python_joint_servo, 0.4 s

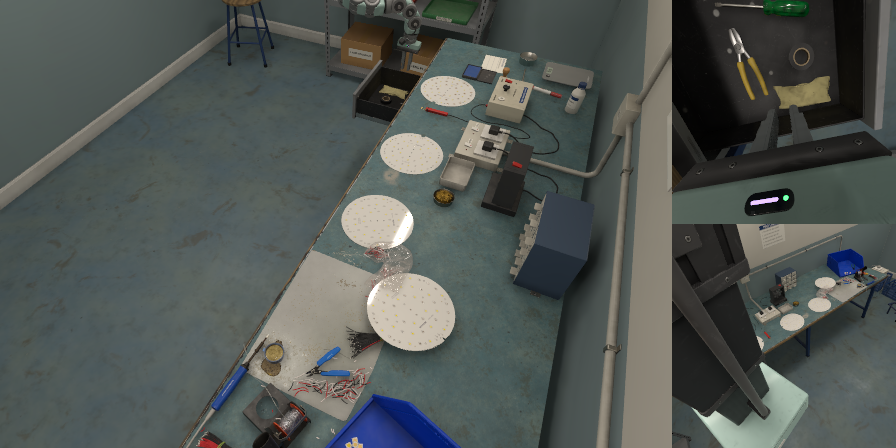R joints -14 0 30 24 61 -31 124, 485 -94 681, -3 0 -100, -96 27 2, 20. Torso joints 305. Base. Camera 495 -2296 1939, -11 64 -76, 99 17 0
arm.servo_j([-0.250, -0.002, 0.530, 0.412, 1.069, -0.543, 2.161])
arm.gripper.move(0.020)
torso.move(0.305)
base.move(0.000, 0.000, 0.000)

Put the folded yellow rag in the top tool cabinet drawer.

arm.servo_j([-0.059, 0.006, 0.519, 0.477, 1.065, -0.585, 2.196])
